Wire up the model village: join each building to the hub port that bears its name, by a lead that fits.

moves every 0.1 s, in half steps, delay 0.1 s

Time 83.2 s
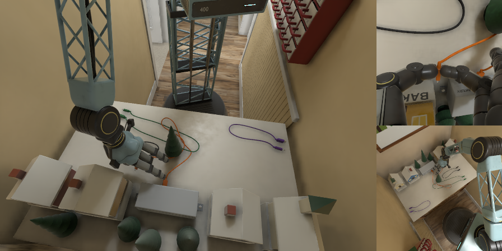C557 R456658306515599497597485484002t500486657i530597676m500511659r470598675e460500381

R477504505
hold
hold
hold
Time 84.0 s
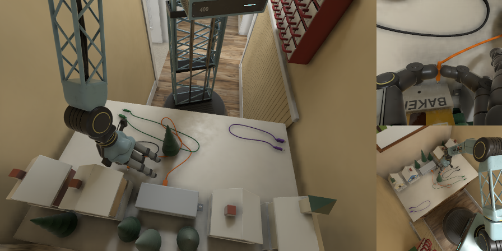C557 R449662307513599495597486482002t500486657i530597676m500511659r470598675e457503382

R490528501
R493520501
R497512503
R499506501t500505497m500491495r500499500
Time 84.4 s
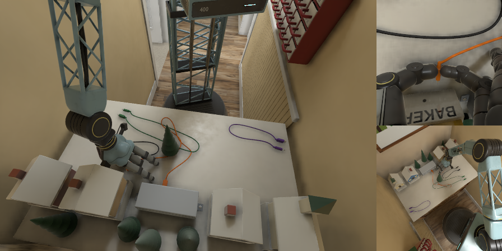C557 R447668307514599494597485479002t500486657i530597676m500511659r470598675e455508381

Rt500502499m500497498
Rt500499500m500500501r500501500
R501500501m500501500r500501500
Rt500499500
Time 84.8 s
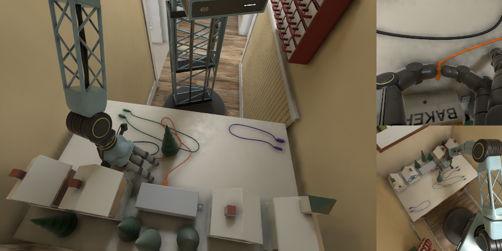C557 R447668307514599494597485479005t500485657i530597676m500513660r470599675e454508381

Rt500499500m500500499
R500500500t500497500m500502499
Rt500494500i500506497m500505499r500508495
Rt500493501i500517490m500506500r500515491
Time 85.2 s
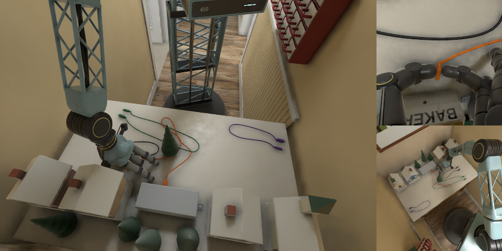C557 R447668307514599494597485479008t500483657i530597676m500514659r470599675e454508381

Rt500494501i500517490m500504501r500520487
Rt500495502i500515490m500501501r500515489
Ri500511491r500510492
Rr500505496
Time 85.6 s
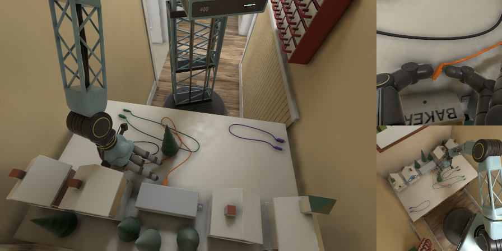C557 R447668307514599494597485479018t500478657i530616664m500519660r470618663e454508381

Ri500507494
Rr500505496
R500498500t500495502m500503500
R499480499t500491502m500506500
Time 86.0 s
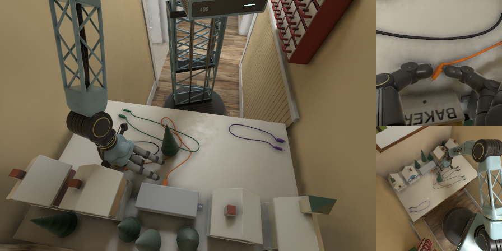C557 R447668307513599494597485479018t500477657i530624658m500519660r470623659e455508381

R499454499t500487502m500509500r500502498
R500422503503502503500t500491501m500510500
R504400507504504507500t500497500m500507500e544418513
R513388510506508509500t500500499
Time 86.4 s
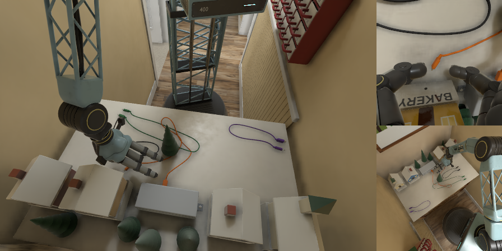C557 R446659308513599494597486478037t500467659i530625657m500527660r470623659e456501383

R518384516507510507500t500501499
R531386520507512507500t500501499
R542392526507512507500
R558398528506514506500
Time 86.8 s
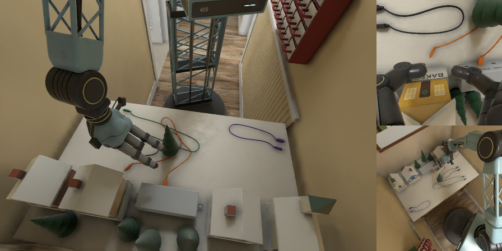C557 R451633311506600497595493470041t500467658i530625657m500531660r470623659e468482388

R568408529506516506500
R584432535504518504500
R604458535504518504500
R606480537504516504500
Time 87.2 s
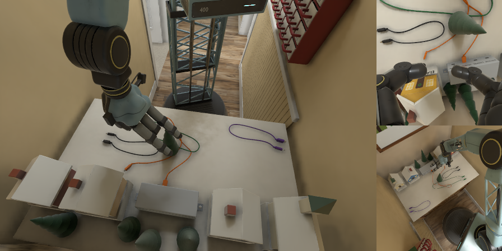C557 R466617318502600498591497459040t500467658i530625657m500531660r470623659e483464395

R596492529504514504500
R572498522503512503500
R552500513501508501500
R528500506
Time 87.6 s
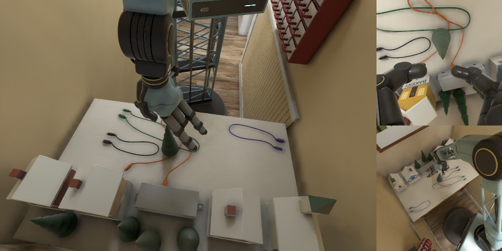C557 R484615323499600500587501450040t500467658i530625657m500531660r470623659e498457396

hold
R500500500
hold
R500504500
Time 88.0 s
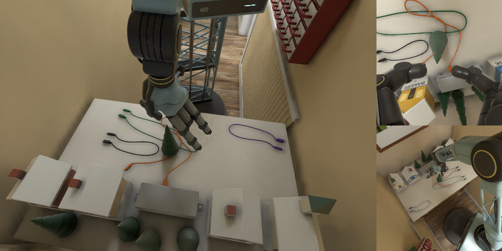C557 R486615324499600500586501449040t500467658i530625657m500531660r470623659e500456396

R496520499
R493542499e495524474
R496556499
R503562497
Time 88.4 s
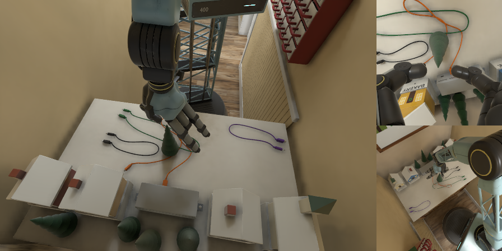C557 R485621324499600500586501449040t500467658i530625657m500531660r470623659e499459394

R503558500
R499550501
R497536500
R499524501
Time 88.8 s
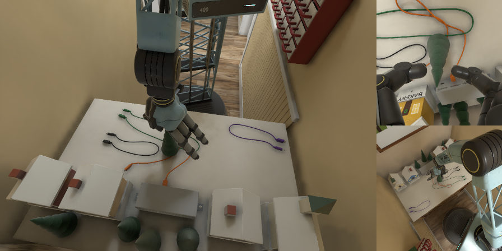C557 R486632323499600501586501449040t500467658i530625657m500531660r470623659e498466387

R499514501
R500508503
hold
hold
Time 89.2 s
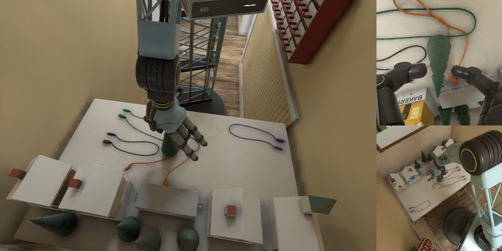C557 R485635324499600500586501449040t500467658i530625657m500531660r470623659e497468385

hold
hold
R501498499
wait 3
R499500499
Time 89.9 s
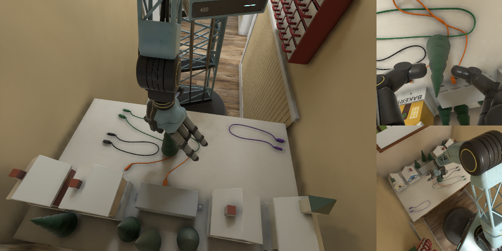C557 R486635323499600500586501449040t500467658i530625657m500531660r470623659e497468385

R499498499
hold
hold
hold
R499502501501502499500t500504500m500496500r500502498
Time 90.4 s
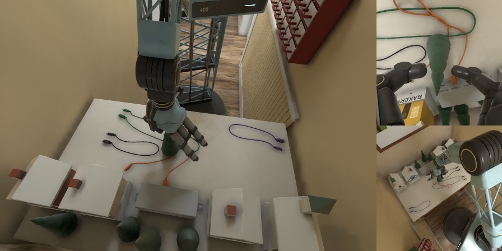C557 R485635323499600500586501449040t500467658i530625657m500531660r470623659e497468385

Rt500505500m500495500
Rt500505500m500495500
R501500501t500504500m500495500
Rm500495500
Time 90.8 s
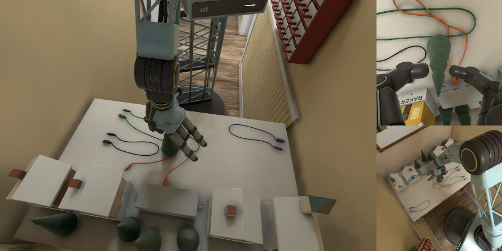C557 R485635323500600501586501449032t500471658i530625657m500526660r470622659e497468385

Rt500503500m500495500
Rt500503500m500495500
Rt500504500m500495500
Rt500504500m500495500
